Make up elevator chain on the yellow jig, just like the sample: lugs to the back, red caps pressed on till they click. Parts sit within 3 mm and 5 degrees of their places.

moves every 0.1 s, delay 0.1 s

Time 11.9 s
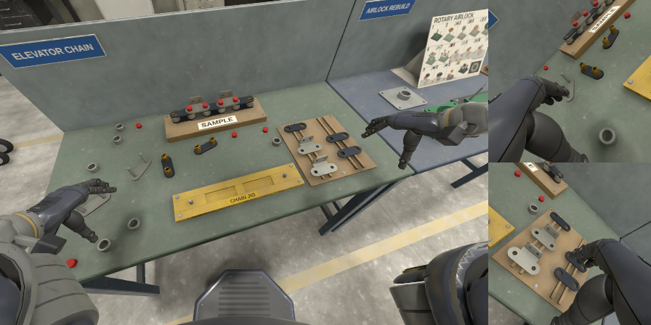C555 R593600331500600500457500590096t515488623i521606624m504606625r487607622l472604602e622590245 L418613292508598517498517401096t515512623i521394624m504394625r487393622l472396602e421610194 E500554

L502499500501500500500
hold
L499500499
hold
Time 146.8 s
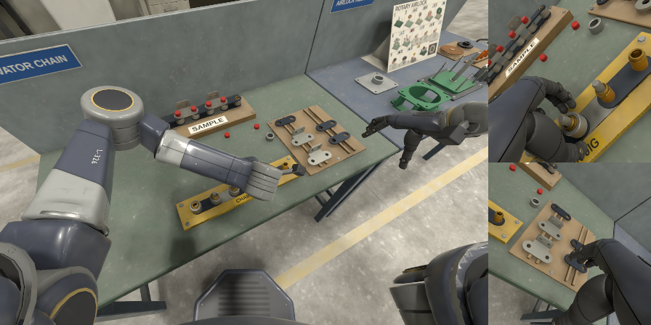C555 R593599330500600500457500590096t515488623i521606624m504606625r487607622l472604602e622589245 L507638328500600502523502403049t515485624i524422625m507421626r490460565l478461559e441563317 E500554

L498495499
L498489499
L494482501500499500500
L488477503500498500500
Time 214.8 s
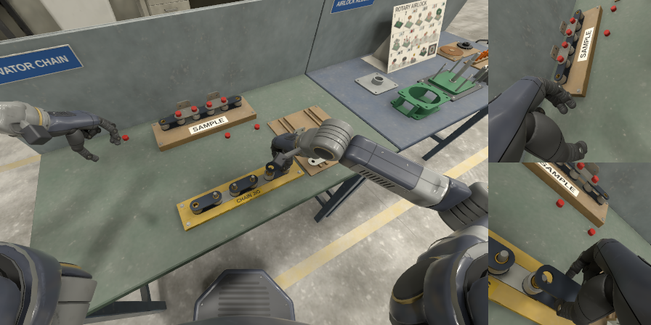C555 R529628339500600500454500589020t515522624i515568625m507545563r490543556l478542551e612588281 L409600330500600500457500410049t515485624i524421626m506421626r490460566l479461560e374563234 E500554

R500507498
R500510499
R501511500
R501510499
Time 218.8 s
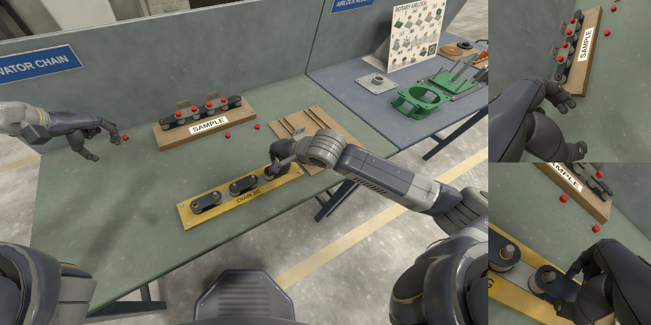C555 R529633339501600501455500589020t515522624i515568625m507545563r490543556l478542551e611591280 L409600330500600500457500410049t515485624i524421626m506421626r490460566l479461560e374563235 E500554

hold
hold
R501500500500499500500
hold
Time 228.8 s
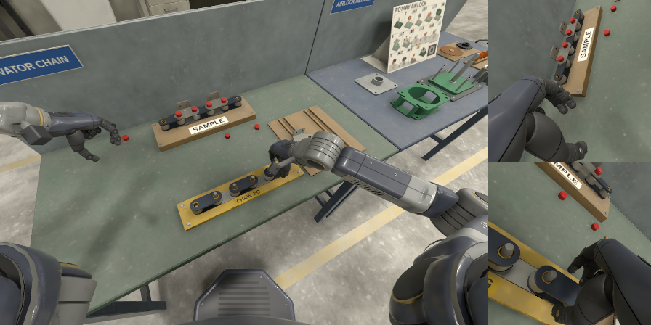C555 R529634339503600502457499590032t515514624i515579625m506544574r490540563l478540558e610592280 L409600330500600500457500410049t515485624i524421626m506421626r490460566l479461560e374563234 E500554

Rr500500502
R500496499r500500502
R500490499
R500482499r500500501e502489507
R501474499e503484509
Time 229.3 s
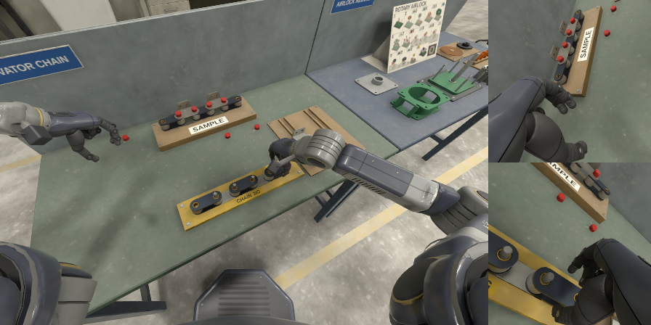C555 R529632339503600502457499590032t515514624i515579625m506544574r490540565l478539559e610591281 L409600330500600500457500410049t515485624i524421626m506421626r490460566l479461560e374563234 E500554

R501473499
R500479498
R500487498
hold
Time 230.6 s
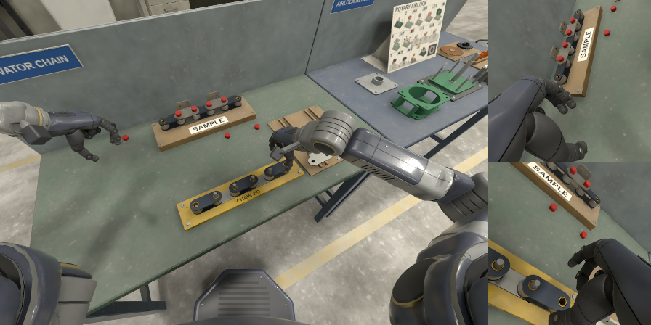C555 R529621339503600502457499590070t515497625i520598626m505566617r490540566l478539559e611585284 L409600330500600500457500410049t515485624i524421626m506421626r490460566l479461560e374563234 E500554

Ri503505499m501526502
Rm501512499
hold
Rm500504500
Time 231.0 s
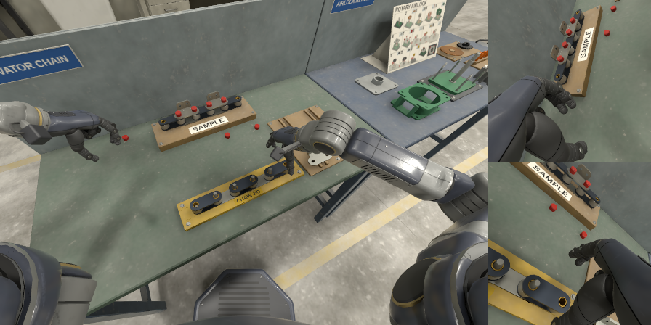C555 R529621339503600502457499590096t515488623i524606624m506602625r490540566l478539559e611585284 L409600330500600500457500410049t515485624i524421626m506421626r490460566l479461560e374563234 E500554

hold
R502498501t500512501i500493501m500492500
R504495505t500516501i500488501m500488500
R508493512t500515501i500487501m500488500
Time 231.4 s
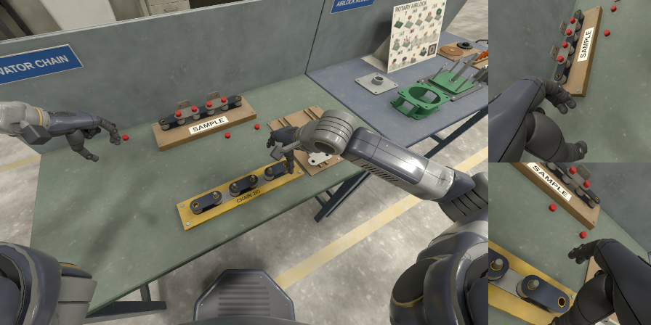C555 R530620340503600502457500590086t515498624i524599626m506599625r490540566l478539559e611584284 L409600330500600500457500410049t515485624i524421626m506421626r490460566l479461560e374563235 E500554

R513494521500499501500t500512500i500488500m500488500
R519496531t500514500i500488500m500488500e502493501
R523497538499500501500t500514500i500489500m500488500e501490504
R525498542t500512500i500489500m500488500
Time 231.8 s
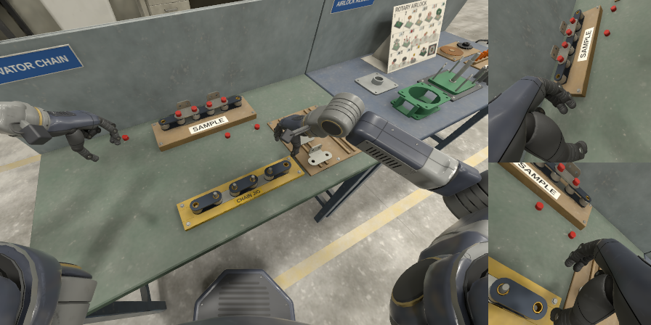C555 R536618351502600501456500590058t515512624i524585626m506586625r490540566l478539559e612582285 L409600330500600500457500410049t515485624i524421626m506421626r490460566l479461560e374563235 E500554

R526499543500499501500t500510500i500488500m500488500
R526500542t500508500i500488500m500488500
R526502542t501500500i500498500m500499500
R524505539500499500500t501506499i500497499m500497499r500500498l501500499e490496513
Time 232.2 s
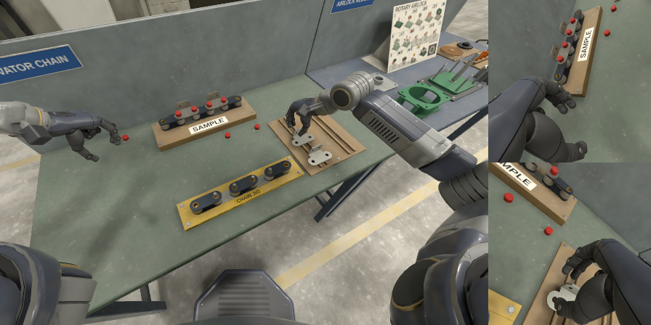C555 R547618370501600500455501589032t515524625i524571626m506571625r490540566l478539559e610580288 L409600330500600500457500410049t515485624i524421626m506421626r490460566l479461560e374563234 E500554

R520507533t500499500i500499500m500499500r500500501l501500501e490497512
R515509524t500504499i500495499m500496499r499500500l501500500e491501509
R508511513t500506498i500495499m500495499r500500498l500500498e493505505
R504509505t500499500i499500500m500501500r500500501l500500501e496505502
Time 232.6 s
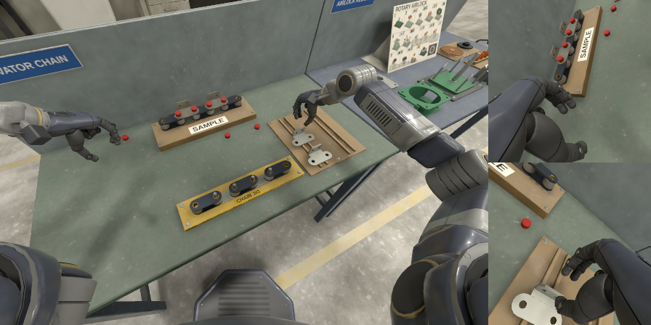C555 R554622383501600499454501589028t515526624i524568625m506570625r490540566l479539559e605579293 L409600330500600500457500410049t515485624i524421626m506421626r490460566l479461560e374563234 E500554

Rt500502500i499500500m500499500r500500501l499500500e499502500
Rt500497501i500500501m500499501l500500502
Rt500500501i501500500m500499500
R501500499500500501500t500499501m500499501
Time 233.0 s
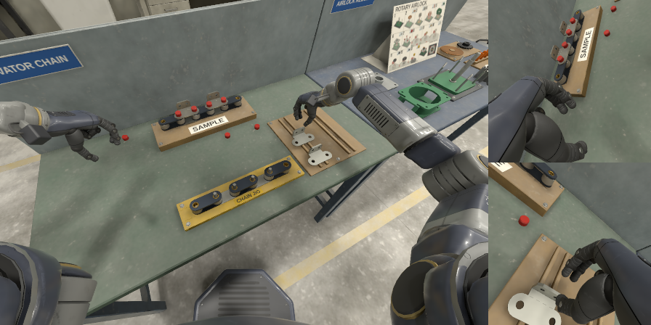C555 R555624384501600500454501589025t515527624i523567625m506568625r490540566l478539559e605580294 L409599330500600500457500410049t515485624i524421626m506421626r490460566l479461560e374563234 E500554

hold
R500499499500500500500
R500502499i500499501
R499509498
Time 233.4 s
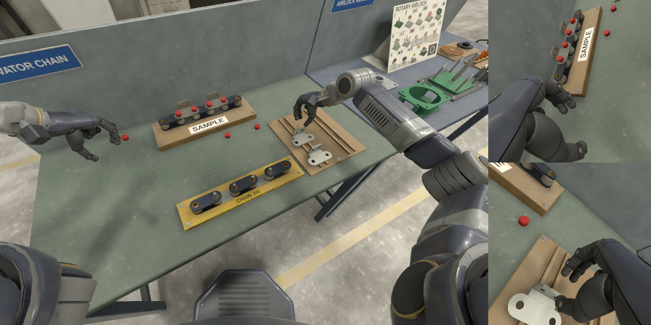C555 R555624384500600500454500589026t515526625i524568625m506568626r490540566l479539560e605580293 L409599330500600500457500410049t515485624i524421626m506421626r490460566l479461560e374563234 E500554

R499517498i500499500
R500523499
R500524499
R500519499
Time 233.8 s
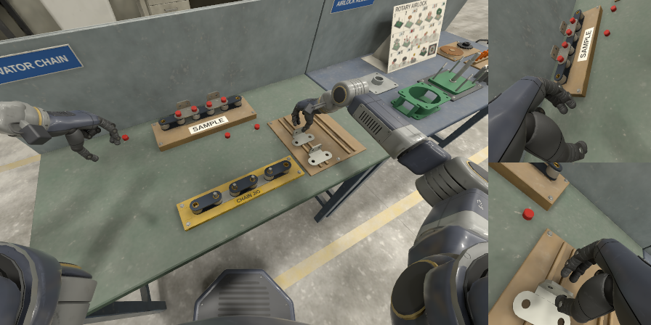C555 R555632384500600499454501589026t515526625i524567625m506568626r490540566l479539560e604584293 L409599330500600500457500410049t515485624i524421626m506421626r490460566l479461560e374563234 E500554

R500511498
hold
R501500499
hold
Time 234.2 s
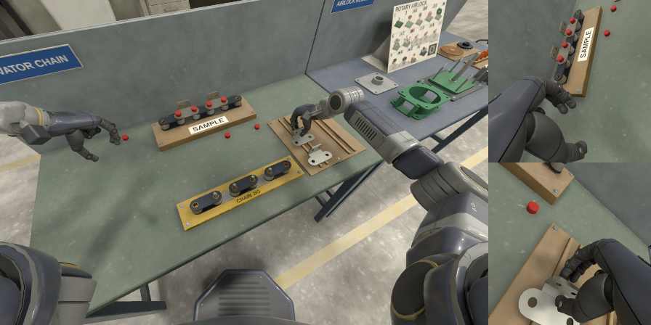C555 R554637384500600500454501589026t515526625i524567625m506568626r490540566l479539560e603587292 L409599330500600500457500410049t515485624i524421626m506421626r490460566l479461560e374563234 E500554

hold
Rt500506500i500496500m500494500
hold
Ri500495500m500494499
Rt500505499i500495500m500494499
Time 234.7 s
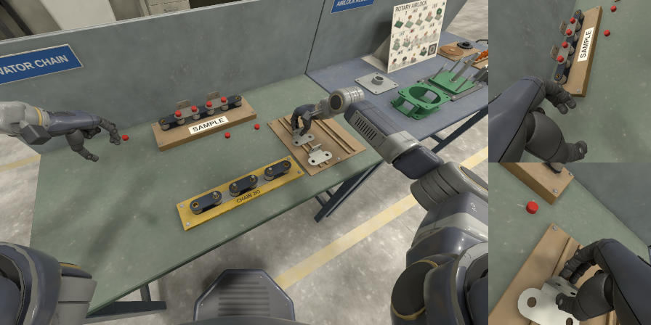C555 R555637384500600500454500589016t515531625i524563625m506562626r490540566l479539560e603587292 L409599330500600500457500410049t515485624i524421626m506421626r490460566l479461560e374563234 E500554

Rt500505500i500495500m500494500
Ri500495500
Rt500504500i500495500m500495500
Rt500505500i500495500m500495500
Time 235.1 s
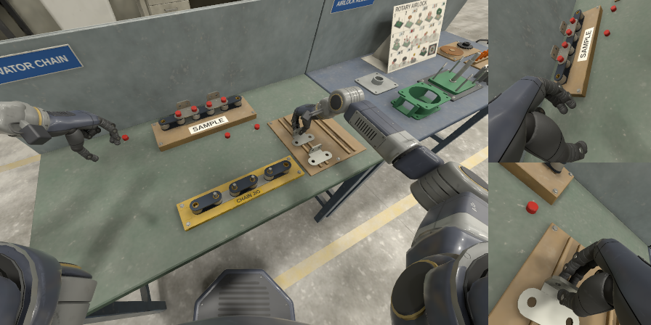C555 R555637384500600500454500589007t515536625i524558625m506557626r490540566l479539560e603587292 L409599330500600500457500410049t515485624i524421626m506421626r490460566l479461560e374563234 E500554

Rt500505500i500495500m500495500
Rt500501499i500497500m500499499
Rt500508497i499497498m500496497r500500499l500500499
Rt501516493i498494496m499492495r500500497l500500497
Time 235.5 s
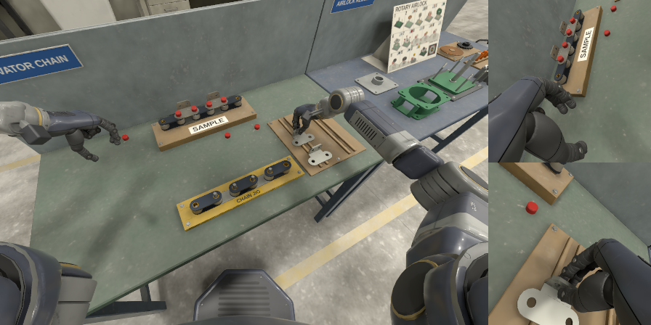C555 R555636384500600500454500589002t515537625i525554626m506554627r490540566l479539560e603587292 L409599330500600500457500410049t515485624i524421626m506421626r490460566l479461560e374563234 E500554

Rt502521492i497492496m499490495l501500497
Rr500500497
Ri498491497r500500497l501501498
Rl501500498
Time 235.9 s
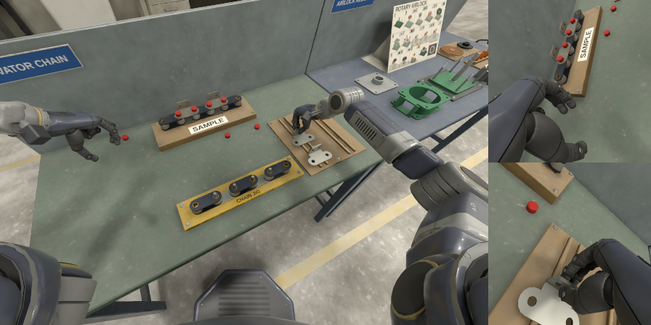C555 R555637384500600500454501589000t515539624i523554625m506554625r490540563l479539557e603587292 L409599330500600500457500410049t515485624i524421626m506421626r490460566l479461560e374563234 E500554

Rr500500497l500500498
Rr500500497l500500498
hold
Rr500501497l500501498
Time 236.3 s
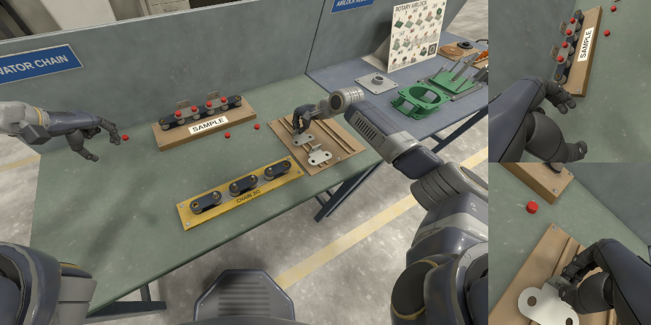C555 R555637384500600500454500589000t515539624i524554625m506554625r490540559l479540554e603587292 L409599330500600500457500410049t515485624i524421626m506421626r490460566l479461560e374563234 E500554

hold
R500498499
Rr500501499l500501498
hold
hold
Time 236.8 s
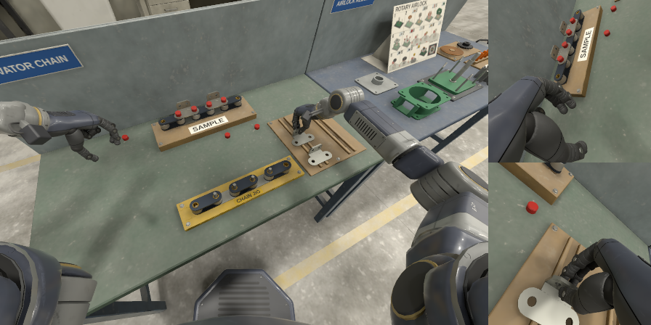C555 R554637384500600500454501589000t515539624i524554625m506554625r490541557l478541552e603587292 L409599330500600500457500410049t515485624i524421626m506421626r490460566l479461560e374563234 E500554

R500493498r499501499e502494501
R499486498
R496478496
R492473492
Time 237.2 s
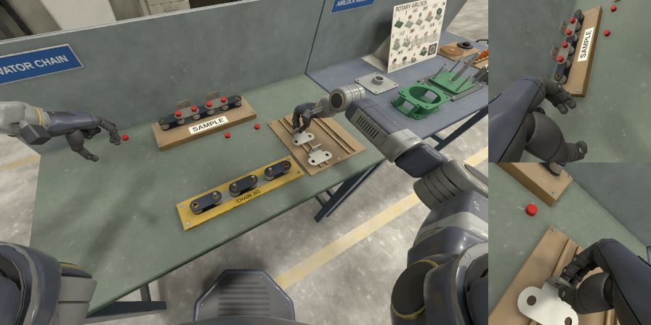C555 R554634384500600500454500589000t515539624i524554625m506554625r490542556l478542551e603585292 L409599330500600500457500410049t515485624i524421626m506421626r490460566l479461560e374563234 E500554

R487472487
R480475482499500500500
R472480477e501490503
R467485472499500499500e499490505
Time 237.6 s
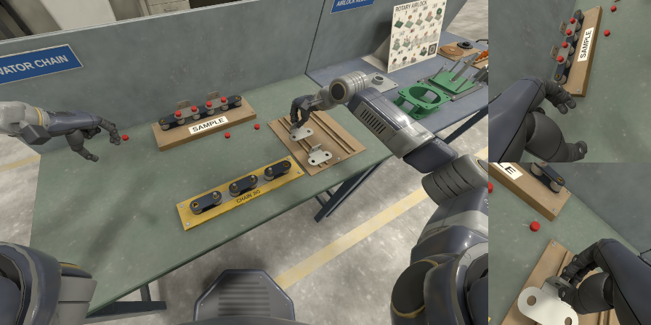C555 R548623379500600499454501589000t515539624i524554625m506553625r490542556l478542551e605581292 L409599330500600500457500410049t515485624i524421626m506421626r490460566l479461560e374563234 E500554

R463491469498499499500e496495506
R461495468e493497508
R461498468498500499500e492497509
R462499467498500499500e489498511
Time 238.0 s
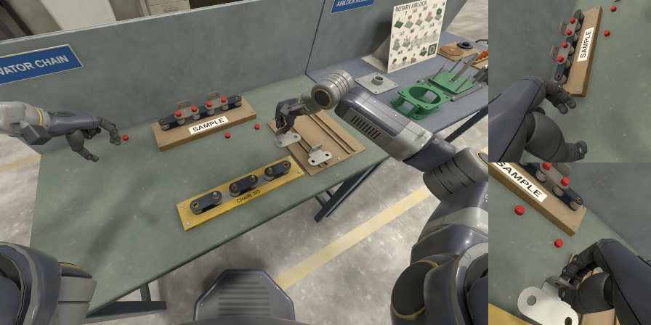C555 R532619366501600498454502589000t515539624i524554625m506553625r490542556l478542551e604579294 L409600330500600500457500410049t515485624i524421626m506421626r490460566l479461560e374563234 E500554

R462499467e485499513
R462499468498499500500e483500514
R462498468e479499516
R462499467498500499500e476499517
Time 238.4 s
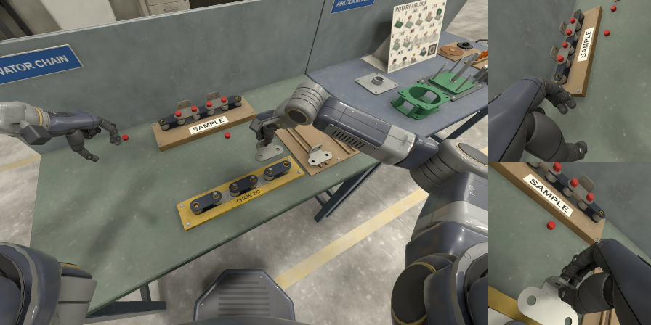C555 R515619352502600496453505588000t515539624i524554625m506553625r490542556l478542551e598578300 L409600330500600500457500410049t515485624i524421626m506421626r490460566l479461560e374563234 E500554

R462499467498500499500e472498518
R462500468498499499500e469498518
R463501469e467501516
R464502470499500500500e467501514
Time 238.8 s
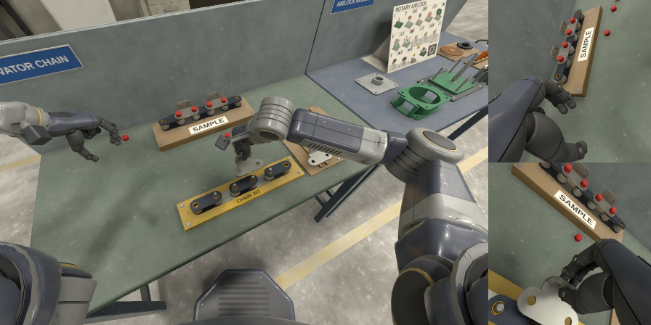C555 R498619338504600493453508588000t515539624i524554625m506553625r490542556l478542551e587578307 L409600330500600500457500410049t515485624i524421626m506421626r490460566l479461560e374563234 E500554

R470504473499500500500e469500511
R477505479
R485506486499500500500
R493507492
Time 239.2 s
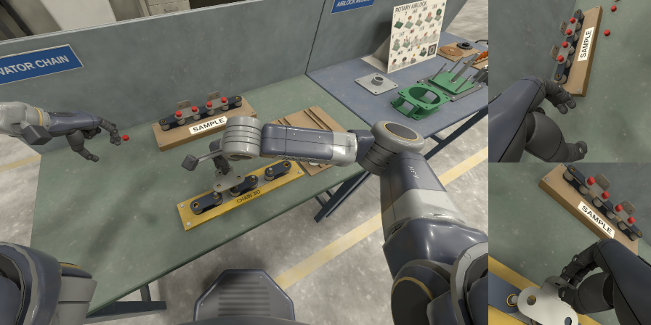C555 R485621327504600492453509588000t515539624i524554625m506553625r490542556l478542551e574579312 L409600330500600500457500410049t515485624i524421626m506421626r490460566l479461560e375563234 E500554

R498504496
hold
R501499499
hold
